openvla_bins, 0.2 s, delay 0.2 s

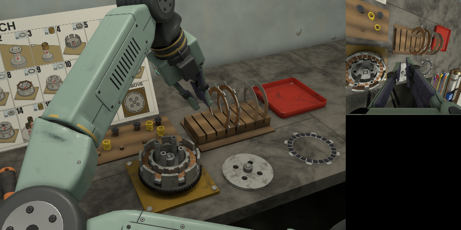R 51 -33 714, 37 58 72, 78 -62 9, 12. Base. Camera 538, -3 -82 -57

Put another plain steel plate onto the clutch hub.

150 115 145 117 124 145 28 128 128 128
